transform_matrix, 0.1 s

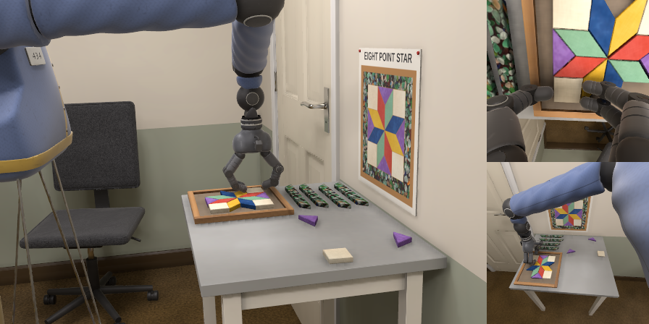R 654 170 25, 0 0 -100, -100 -9 0, 45, tips 0 -35 159, 15 33 160, -15 33 160. Base. Camera 536 -1298 446, 6 97 -22, 100 -7 -4
matrix: 0.091 -0.996 -0.002 0.654 -0.996 -0.091 0.002 0.170 -0.002 0.001 -1.000 0.025; gripper: 0.045; thumb: 0.000 -0.035 0.159; index: 0.015 0.033 0.160; middle: -0.015 0.033 0.160
base: 0.000 0.000 0.000

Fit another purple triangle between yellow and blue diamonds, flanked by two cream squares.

matrix: 0.091 -0.996 -0.001 0.654 -0.996 -0.091 0.002 0.170 -0.002 0.001 -1.000 0.034; gripper: 0.046
